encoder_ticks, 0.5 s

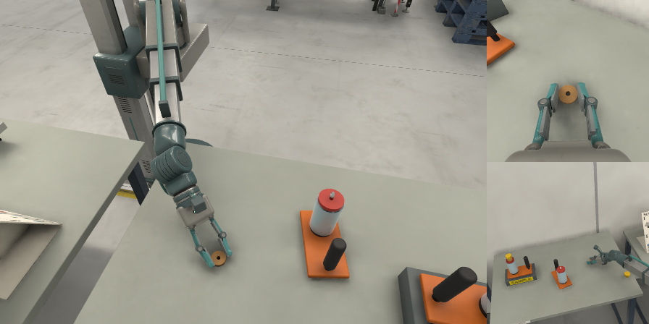R joints 66 83 122 132 35 -34 137, 478 -774 19, 61 -56 -56, -68 -73 0, 33. Torso joints 599. Camera 603 -1052 644, -16 66 -73, 97 22 0
2797,2987,122,132,2449,1662,3602,33,599

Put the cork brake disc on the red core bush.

2764,3041,117,127,2411,1615,3648,24,599
